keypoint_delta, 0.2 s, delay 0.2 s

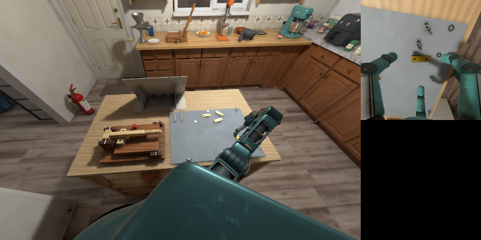R 383 604 385, -1 100 -1, -30 -1 -95, 106, tips 0 -65 153, 50 29 153, -52 30 153. Base. Head -64 51. Camera 695, 0 78 63, 100 0 0

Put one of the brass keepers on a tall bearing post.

R499516502493500471512503531t500514499i484490493m515491497 B500500500 E500500
